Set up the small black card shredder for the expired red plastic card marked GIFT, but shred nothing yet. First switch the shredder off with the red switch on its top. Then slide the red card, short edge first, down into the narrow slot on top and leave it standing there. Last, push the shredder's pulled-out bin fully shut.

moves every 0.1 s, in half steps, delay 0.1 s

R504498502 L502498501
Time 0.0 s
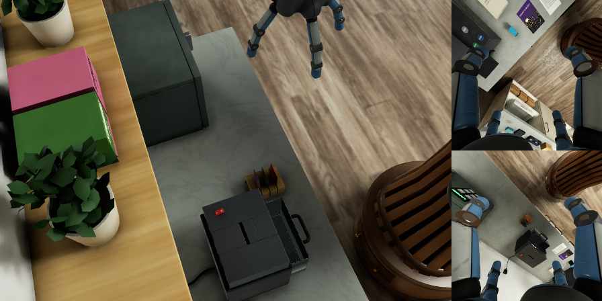C559 R529695443500600500532500405196t500390679i609500679m500609679r391500679e560657537 L616719232500600500468500595195t500610679i610500679m500390679r390500679e595670331

Ri503500499r497500499
Ri513500494r487500494
Ri523500489r477500489
Ri526500486r474500486
Ri522500486r478500486
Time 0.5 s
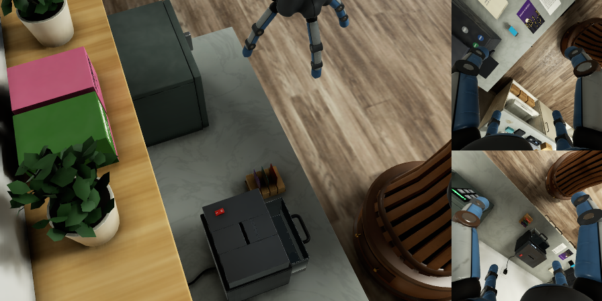C559 R529695443500600500532500405196t500390679i626500672m500609679r374500672e560657538 L616719231500600500468500595195t500610679i610500679m500390679r390500679e595670331

Ri515500488r485500488
Ri509500492r491500492
hold
Rt500501500
R497504492497504501500t500506500m500494500e497494492
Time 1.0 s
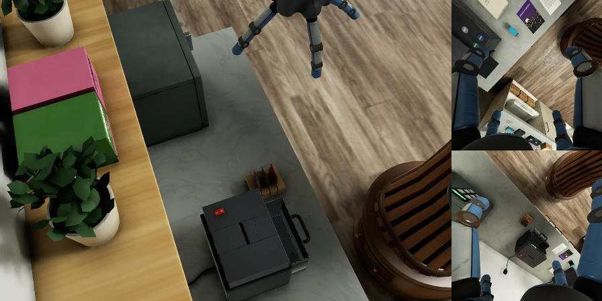C559 R529695443500600500532500405196t500390679i645500658m500609679r355500658e560657537 L616719231500600500468500595195t500610679i610500679m500390679r390500679e595670331

R491512479497512501500t500511500m500489500e497476490
R482520465496520500500t500511500m500489500e496462483
R472526447491528501500t500509500m500489500e492466473
R467532439488534502500t500506500m500489500e485490463
R465534438488534502500t500505500m500489500e480514459
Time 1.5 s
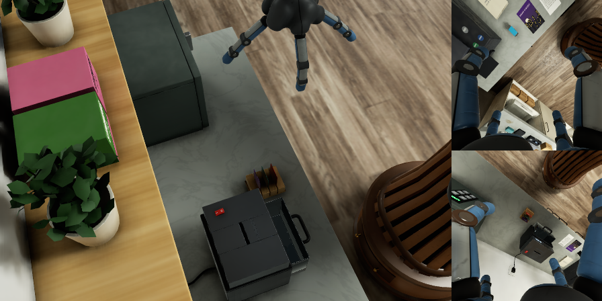C559 R524700434500600496515496401171t500404679i646500657m500595679r354500657e560650534 L616719232500600500468500595195t500610679i610500679m500390679r390500679e595670331

R465534438488534504500t500505500m500489500e479524457
R465536438488536504500t500507500m500489500e480526455
R467536439488536504500t500508500m500489500
R467534437488534502500t500508500m500489500
R467534437488534502500t500508500m500489500e480548449
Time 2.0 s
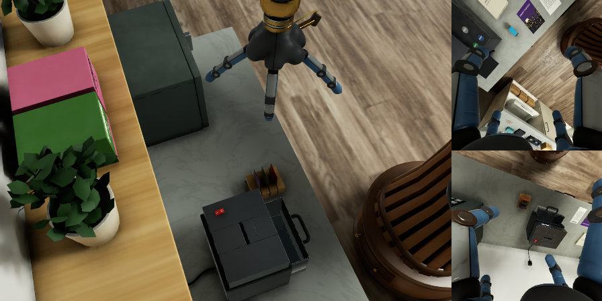C559 R513710416496599487482487403144t500415679i646500657m500578679r354500657e555654523 L616719231500600500468500595195t500610679i610500679m500390679r390500679e595670331

R466536436488534504500t500508500m500489500
R466536436490534504500t500508500m500488500
R467534437490536504500t500508500m500488500
R467536437488536504500t500508500m500488500
R467536439488534504500t500510500m500487500e490524446
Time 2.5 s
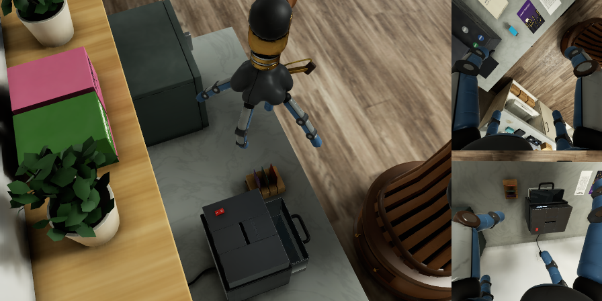C559 R503720398489598481452478415115t500427679i646500657m500561679r354500657e550663510 L616719231500600500468500595195t500610679i610500679m500390679r390500679e595670331

R466538441488534504500t500511500m500487500 L503498503
R467538443488536504500t500512500m500487500
R470544447488536504500t500512500m500487500
R470548451488534504500t500513500m500487500
R472554458488534502500t500513499m500487499
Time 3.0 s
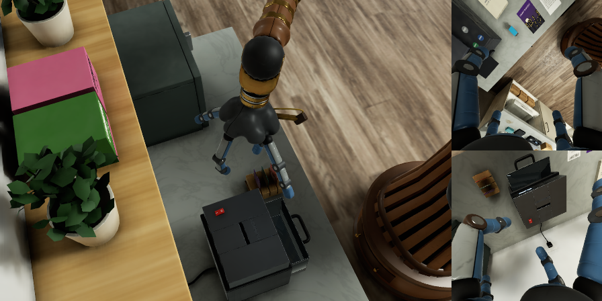C559 R493731382481595476428470438078t500445679i646500657m500542679r354500657e548670496 L616719231500600500468500595195t500610679i610500679m500390679r390500679e595670331

R471558465490536503500t500513499m500486499e502534458
R473562470490536504500t500513500m500487500e502536458
R476564473490534504500t500511500m500488500e505544461
R482560482490528503500t500511500m500487500e506540470
R487546488492522503500t500512500m500488499
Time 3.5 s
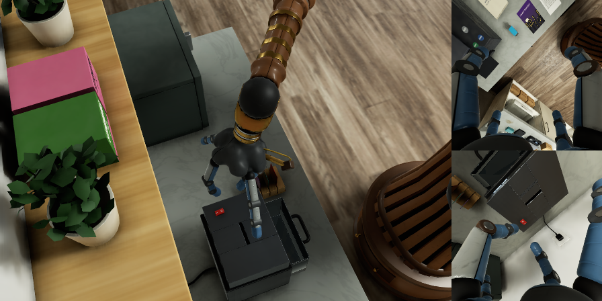C559 R485748372472593476413465466040t500464679i646500657m500524679r354500657e549680486 L616719231500600500468500595195t500610679i610500679m500390679r390500679e595670331

R493526497495514502500t500512500m500494499
Rt500512500m500495499
Rt500512500
Rt500502499i500500501m500495498r500500501
Rt500508495i496500504m500485492r504500504
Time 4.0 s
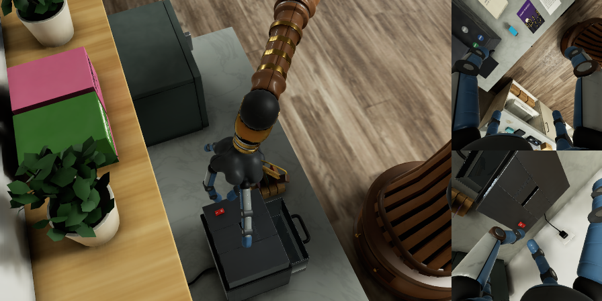C559 R483753371469592476411463475012t500483679i646500657m500514679r354500657e549684484 L616719231500600500468500595195t500610679i610500679m500390679r390500679e595670331

Rt500504500i500500501m500500501r500500501
Rt500506498i498500502m500496497r502500502
R504498506t500509496i496500504m500491494r504500504
Rt500498501i501500499m500504502r499500499
Rt500497503m500507504
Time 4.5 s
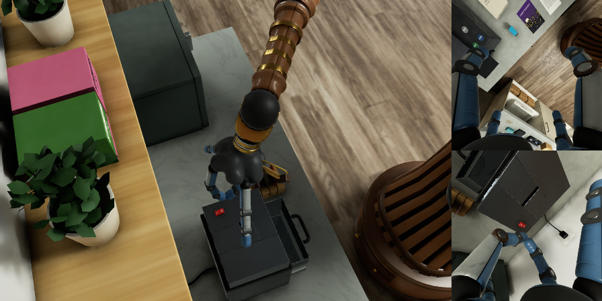C559 R484753371469592476411463475000t500489676i644500660m500506674r356500660e549684484 L616719231500600500468500595195t500610679i610500679m500390679r390500679e595670331

hold
Rm500504502
R501500503
R497512501
R493528497
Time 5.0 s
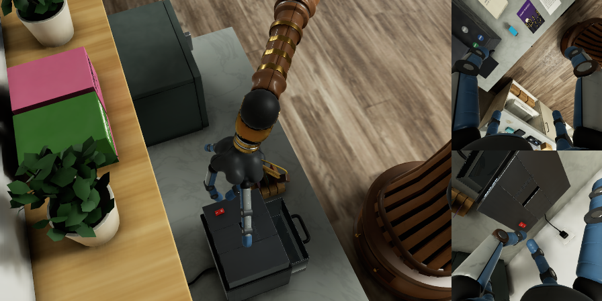C559 R484753371469592476411463475007t500486679i646500658m500513678r354500658e549684484 L616719231500600500468500595195t500610679i610500679m500390679r390500679e595670331

R489542495
R487548495
R492540499e505520476
R497528503e504512484
R499518502e503510486
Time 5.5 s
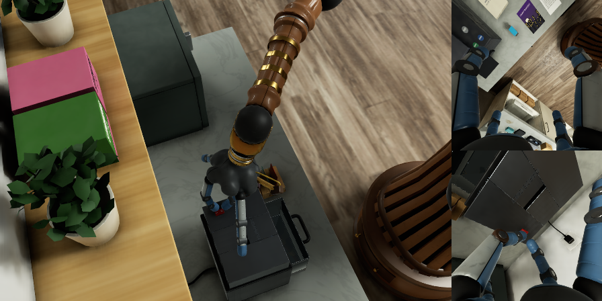C559 R480764369469592476410463475007t500486679i646500658m500513678r354500658e551689480 L616720231500600500468500595195t500610679i610500679m500390679r390500679e595670331

R501516503
R503508503
hold
hold
Rt500501500
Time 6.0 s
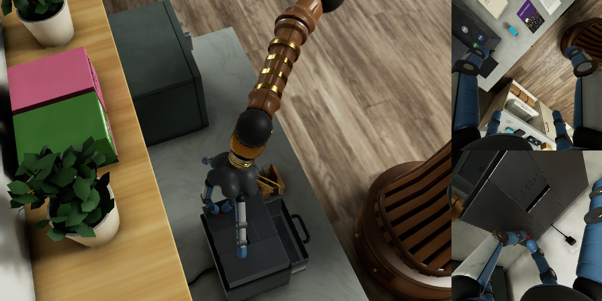C559 R480767369469592476411463475008t500486679i646500658m500513678r354500658e551691479 L616719231500600500468500595195t500610679i610500679m500390679r390500679e595670331

R501498503
hold
R503494503t500502499
R507480505498498499500
R512462513498498495500
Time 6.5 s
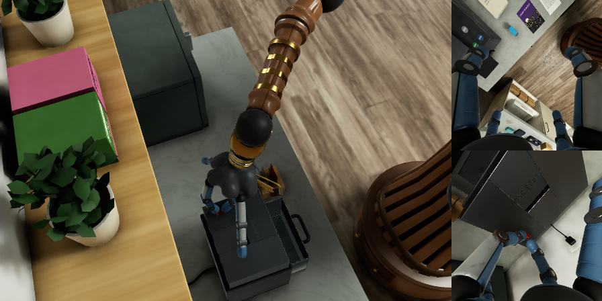C559 R481767369469592475411463475007t500487679i646500658m500513678r354500658e551691480 L616719231500600500468500595195t500610679i610500679m500390679r390500679e595670331

R526452537497498490500
R536454560496498488500t500499500e497486561
R540476583496496488500
R541498595497496486500
R542512599497498486500
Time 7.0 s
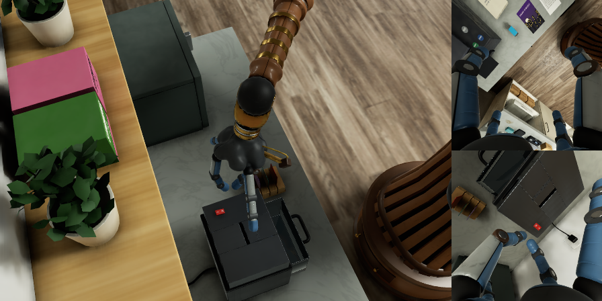C559 R487758380476593472409469473007t500487679i646500657m500513679r354500658e550688495 L616719231500600500468500595195t500610679i610500679m500390679r390500679e595670331

R541514596497498486500e520524584
R541516596497496486500e524522583
R541514596497496486500e528520580
R542514597497496486500e531520577
R542516597497496486500e534522575
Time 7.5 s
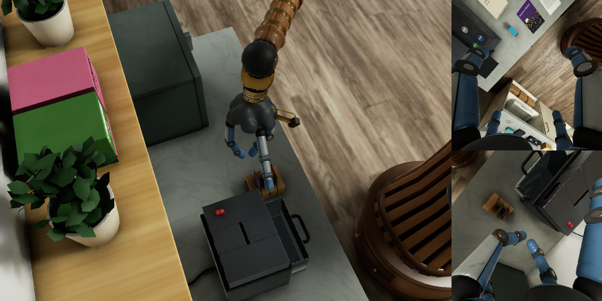C559 R500762409489594469406479472007t500486679i646500657m500513679r354500658e557694521 L616719231500600500468500595195t500610679i610500679m500390679r390500679e595670331

R541524595498498484500e537528567
R543536585496498483500e537532556
R542560562497496481500e533540535
R537580537497494481500e525550508
R528588505496496483500e512552481 L503500499
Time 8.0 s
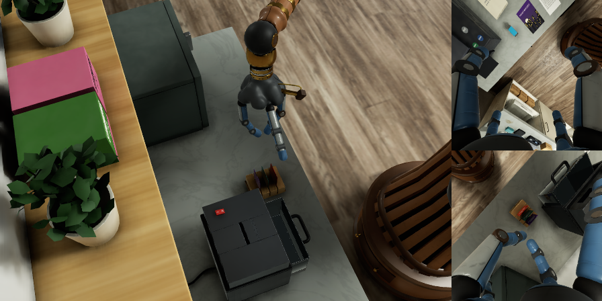C559 R511773429503594465405492469007t500486679i646500657m500513679r354500658e568702540 L616719232500600500468500595195t500610679i610500679m500390679r390500679e595670331

R519582484497498486500e501546466
R513562479499498491500e495534464
R508540486500498496500e495522470
R505518493
hold
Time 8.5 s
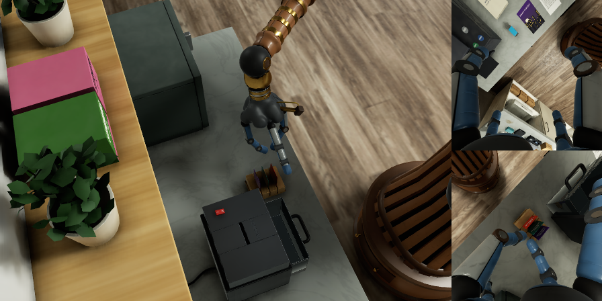C559 R515790426513592463406500467007t500486679i646500658m500513679r354500658e570713535 L616719231500600500468500595195t500610679i610500679m500390679r390500679e595670331

hold
hold
R502498501
hold
R503498499
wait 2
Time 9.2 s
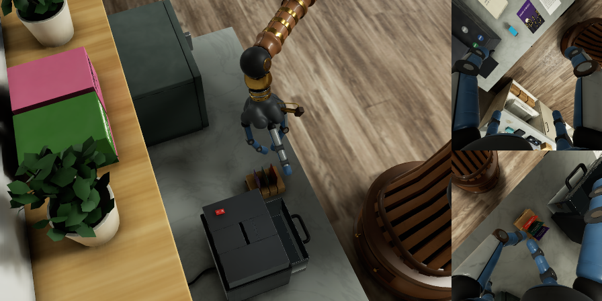C559 R515790426513592463406500467007t500486679i646500657m500513679r354500658e570713535 L616719232500600500468500595195t500610679i610500679m500390679r390500679e595670331

R503500499
R505510493
R505524487
R508536481500502500500
R508540480
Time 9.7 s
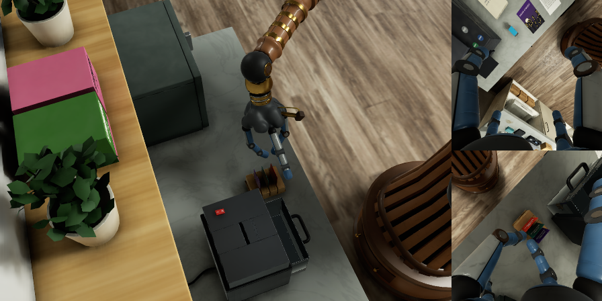C559 R515793424513592463406500467007t500486679i646500657m500513679r354500658e570715533 L616719232500600500468500595195t500610679i610500679m500390679r390500679e595670331

R507530483
R505520489
R505516493e493502484
R506514496
R504512495
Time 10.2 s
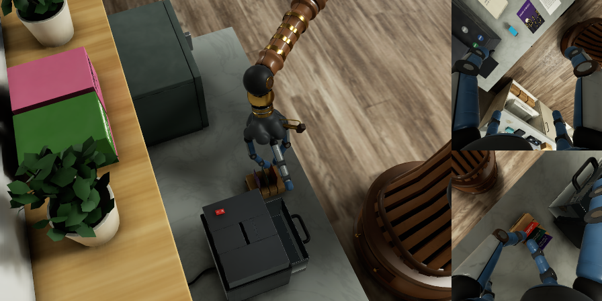C559 R516801420513592463405500468007t500486679i646500657m500513679r354500658e570719529 L616719232500600500468500595195t500610679i610500679m500390679r390500679e595670331

R504514495
R503508497
hold
hold
Rm500501501
Rt500502500m500499501
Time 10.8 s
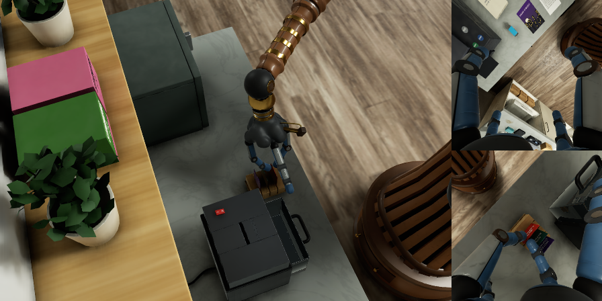C559 R517804419512592463405500468007t500486679i646500657m500513678r354500658e570720528 L616719232500600500468500595195t500610679i610500679m500390679r390500679e595670331

Rt500505500m500496500
Rm500495500
Rt500505500m500494500
Rt500502499m500497498
Rt500505496i497500502m500492494r503500502
R502496501t500509494i493500506m500487491r507500506
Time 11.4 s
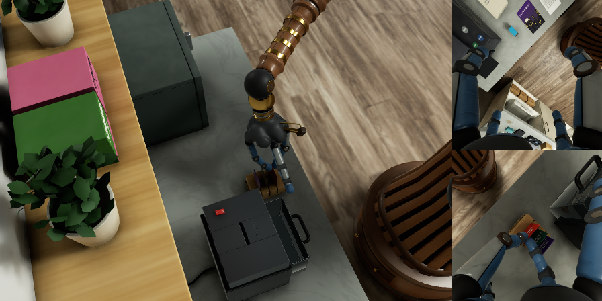C559 R517804419512592463405500468000t500491679i646500657m500509680r354500658e570720528 L616719232500600500468500595195t500610679i610500679m500390679r390500679e595670331

R502480501t500509494i492500506m500486491r508500506
R502460501i492500506r508500506
R502442501i492500506r508500506
R504428502i492500505r508500505e484466507
R504412502i492500505r508500505e480456507
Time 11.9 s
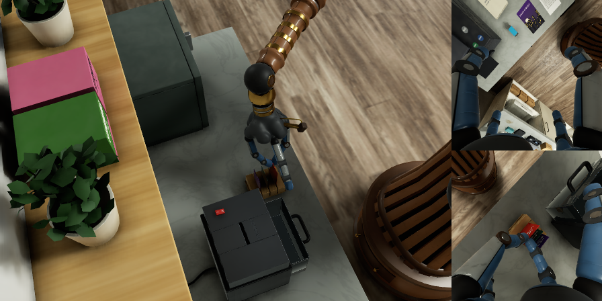C559 R517796419512592463405500468000t500492678i636500666m500508678r364500666e570717529 L616719232500600500468500595195t500610679i610500679m500390679r390500679e595670331

R502402501i492500505r508500505e480454507
R502396501i492500505r508500505e479450504
R502394501i492500505r508500505
R501392498i491500504r509500504
R501396492e478450491
